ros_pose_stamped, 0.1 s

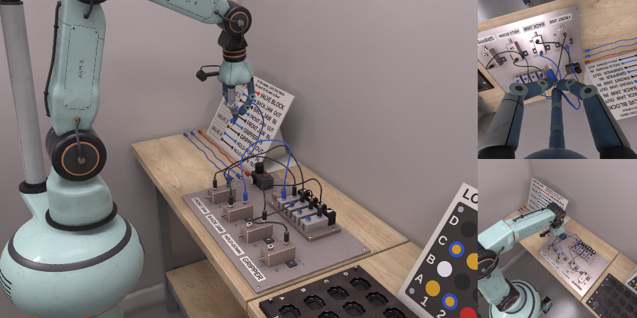R 426 -35 313, 10 9 -99, 79 60 13, 7, tips 0 -16 147, 7 4 147, -9 4 147. Camera -279 -1015 755, 53 73 -44, 81 -59 -2
pose: {position: {x: 0.4255, y: -0.0350, z: 0.3134}, orientation: {x: 0.442, y: 0.895, z: 0.062, w: 0.025}}
gripper: {position: 0.0068}
thumb: {thumb_x: 0.0000, thumb_y: -0.0157, thumb_z: 0.1467}
index: {index_x: 0.0075, index_y: 0.0039, index_z: 0.1465}
middle: {middle_x: -0.0093, middle_y: 0.0039, middle_z: 0.1472}

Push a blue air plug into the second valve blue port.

pose: {position: {x: 0.4323, y: -0.0526, z: 0.3142}, orientation: {x: 0.420, y: 0.904, z: 0.078, w: 0.032}}
gripper: {position: 0.0000}
thumb: {thumb_x: 0.0000, thumb_y: -0.0142, thumb_z: 0.1462}
index: {index_x: -0.0017, index_y: 0.0011, index_z: 0.1427}
middle: {middle_x: -0.0067, middle_y: 0.0040, middle_z: 0.1463}
